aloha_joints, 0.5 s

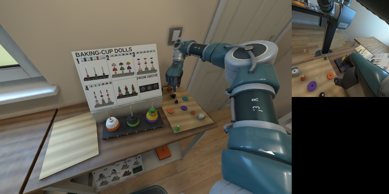R joints 115 38 -132 54 -30 114 65, 516 -302 940, -23 -10 -97, -62 78 7, 21, tips 15 21 125, 15 72 125, 7 43 74, -10 40 66, -22 39 60. Torso joints 553. Base. Head -14 43. Camera 134 -25 1279, 71 -18 -69, -25 -97 0
[2.004, 0.670, -2.312, 0.936, -0.526, 1.989, 1.142, 0.22, 0.015, 0.021, 0.125, 0.015, 0.072, 0.125, 0.007, 0.043, 0.074, -0.010, 0.040, 0.066, -0.022, 0.039, 0.060, 0.553, 0.000, 0.000, 0.000, -0.251, 0.752]

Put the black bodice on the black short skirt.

[1.918, 0.741, -2.237, 0.815, -0.481, 1.877, 1.369, 0.22, 0.015, 0.021, 0.124, 0.015, 0.072, 0.125, 0.007, 0.043, 0.073, -0.010, 0.040, 0.066, -0.021, 0.040, 0.060, 0.554, 0.000, 0.000, 0.000, -0.251, 0.752]
